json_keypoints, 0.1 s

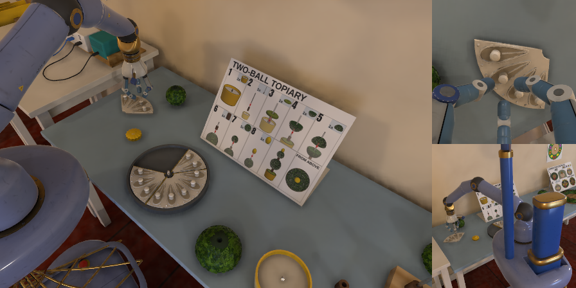R 539 356 63, -1 -1 -100, -54 84 0, 29, tips 0 -22 146, 20 11 146, -20 11 147. Base. Camera 209 -509 743, 44 52 -74, 79 -62 4
{"arm": {"points": [539.4, 356.7, 182.9, 551.8, 335.1, 63.0, 525.3, 376.4, 62.8], "thumb": [0.0, -22.0, 146.3], "index": [20.0, 11.5, 146.5], "middle": [-19.7, 11.4, 146.7]}, "base": [0.0, 0.0, 0.000]}

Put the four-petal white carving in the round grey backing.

{"arm": {"points": [539.6, 355.9, 178.3, 552.5, 334.5, 58.3, 525.9, 376.2, 58.2], "index": [19.8, 11.3, 146.4], "middle": [-19.6, 11.3, 146.8]}, "base": [0.0, 0.1, 0.000]}
